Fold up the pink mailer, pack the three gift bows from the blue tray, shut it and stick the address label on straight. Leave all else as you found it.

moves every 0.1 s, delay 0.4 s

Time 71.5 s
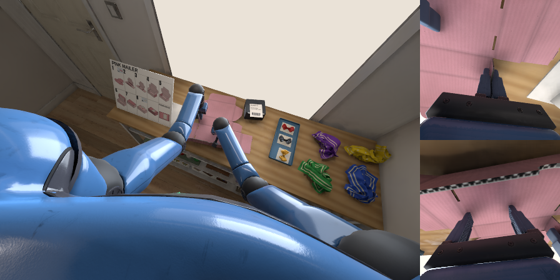C562 R518704368507594534402500521080e542640274 L485698395502600507403500524007e465632313

L499500494501501500500
L500500493502501499500
L500501493502501499500
L499502493502501499500
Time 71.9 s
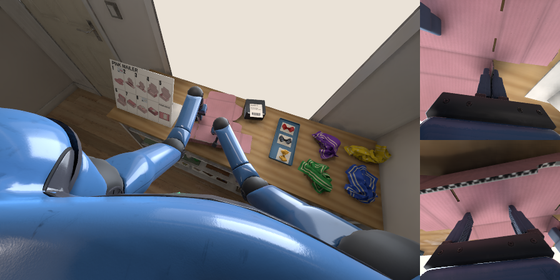C562 R518704368507594534402500521080e542640274 L485697393503599511403500524007e464635309

L499503493
L499503492501501500500
L499504492502501500500
L499505492502501499500
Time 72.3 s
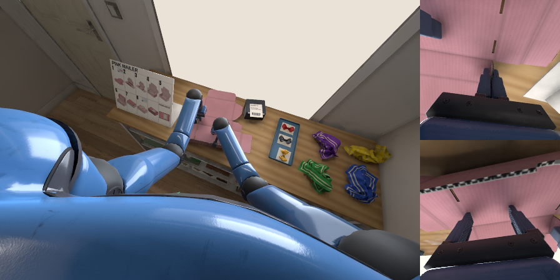C562 R518704368507594534402500521080e542640274 L484697391504599516403500524008e463638304

L499505492501501499500
L499506492501501500500
L500507493501501500500
L500507493501501499500
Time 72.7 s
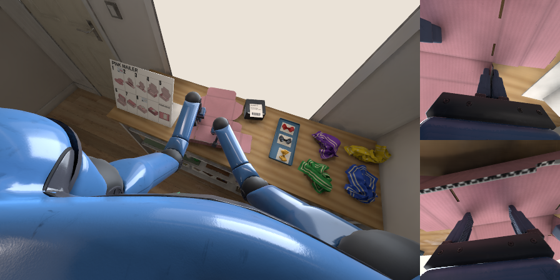C562 R518704368507594534402500521080e542640274 L484696389505598520403500524008e462641300

L499508492501501499500
L499509493501501500500
L499510493501501500500
L500510493501501500500
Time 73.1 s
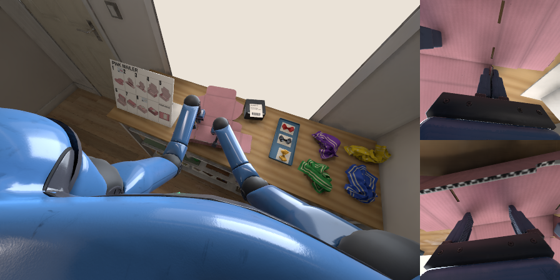C562 R518704368507594534402500521080e542640275 L483697387506597524403500524008e461643296

L499511493501501499500
L499511495501501499500
L499512495501501500500
L500512495501501500500
